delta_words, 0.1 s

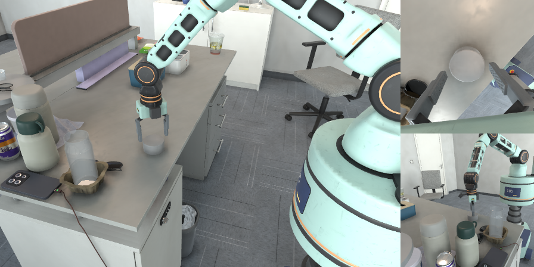R -133 555 801, 0 100 0, 90 0 44, 80. Camera 613, 3 56 83, 100 -5 0

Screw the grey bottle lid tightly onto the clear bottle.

R down 23
